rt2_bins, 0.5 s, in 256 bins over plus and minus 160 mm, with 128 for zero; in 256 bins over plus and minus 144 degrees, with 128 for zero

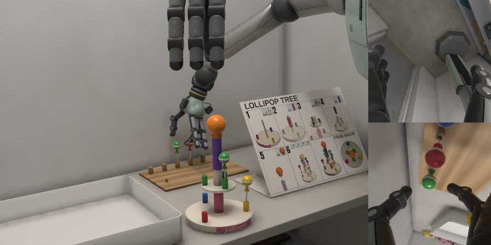R 599 -597 122, 40 12 -91, -77 59 -26, 55, tips 0 -37 145, 23 100 131, 0 35 146, -23 100 131. L 389 400 507, 0 0 -100, 0 -100 0, 126, tips 0 76 145, 23 -74 147, 0 -74 147, -23 -74 147. Base. Camera 315 1023 562, 16 -96 -23, -99 -15 -4

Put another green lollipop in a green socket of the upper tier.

0 135 131 111 128 128 128 191 128 133 128 128 128 128 128 123 128 128 128 128 128 128 128 128 128 128 0 128 128 128 128 128 128 128 128 128 128 128 128 128 128 128
